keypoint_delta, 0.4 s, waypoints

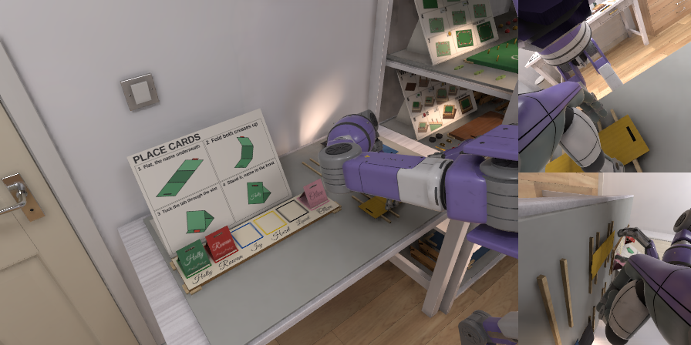R 479 660 902, -53 49 69, -78 4 -62, 0, tips 22 44 81, 18 47 124, 6 44 74, -10 40 66. L 287 680 776, -4 100 -4, -54 1 84, 70, tips 15 -5 124, 21 -89 126, 4 -89 125, -12 -90 121. Base. Camera 1531, -5 58 81, 100 9 0

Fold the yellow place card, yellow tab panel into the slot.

R500500500t500500500i500499499m500500501r500500500 L505479504480499492515503508t500502500i500498500m500497500r500497500 B500500500
